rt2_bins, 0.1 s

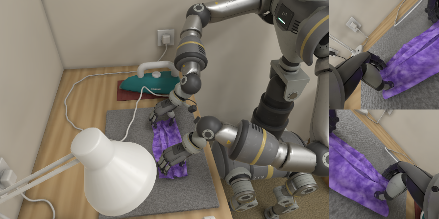R 567 132 937, 0 0 -100, 100 3 0, 45, tips 13 10 104, 18 68 105, 3 68 105, -11 69 102, -23 71 91. L 555 318 938, 0 1 -100, -100 -3 0, 43, tips 13 -11 104, 17 -67 105, 3 -68 105, -11 -68 102, -23 -68 92. Camera 642 781 1633, -9 -72 -69, -99 12 1

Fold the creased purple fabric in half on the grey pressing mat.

0 127 128 129 127 130 128 104 128 126 128 128 130 128 128 130 128 128 129 128 128 129 128 128 128 129 127 130 128 121 128 128 128 128 128 128 128 128 128 128 128 128 128 128 128
